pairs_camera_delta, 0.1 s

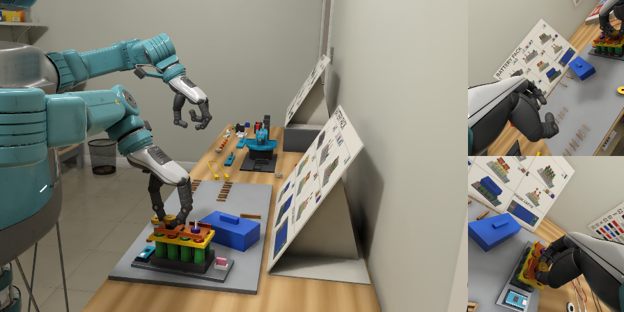R -119 113 784, -2 96 29, 90 15 -42, 17, tips 15 30 124, 23 61 125, 6 62 125. L -109 -67 1079, -3 96 29, -92 -14 37, 12, tips 18 -28 107, 18 -66 108, 6 -44 74. Camera 442, 2 -96 -28

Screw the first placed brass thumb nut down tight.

R: position x=-1 y=+0 z=+0 rotation rx=-1.1 ry=+27.2 rz=+8.5 grip=-15 thumb thumb_x=+1 thumb_y=+12 thumb_z=-3 index index_x=-1 index_y=-5 index_z=-1 middle middle_x=+0 middle_y=-8 middle_z=-3 | L: position x=+0 y=+0 z=+0 rotation rx=-0.1 ry=+0.0 rz=-0.1 thumb thumb_x=+0 thumb_y=+0 thumb_z=+0 index index_x=+0 index_y=+1 index_z=+0 middle middle_x=+0 middle_y=+0 middle_z=+0
